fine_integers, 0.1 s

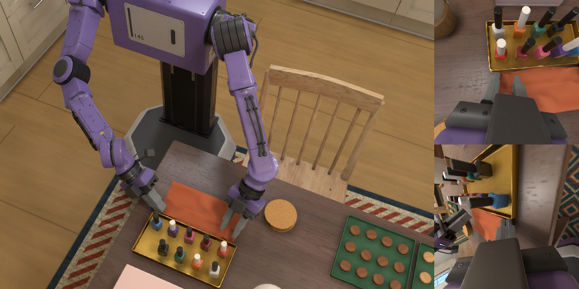R 568 223 769, 16 71 -69, 16 -71 -69, 1. L 556 435 789, 56 -15 -82, -26 -97 0, 30. Camera 1099 562 2003, -53 -18 -82, -39 92 5
56752,22262,76927,-23437,-1174,-2693,116,55584,43525,78906,28988,-3822,9216,2998

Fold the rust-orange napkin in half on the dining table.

56756,22298,76485,-23506,-1156,-2654,0,55278,43531,79986,28979,-3825,9176,2998
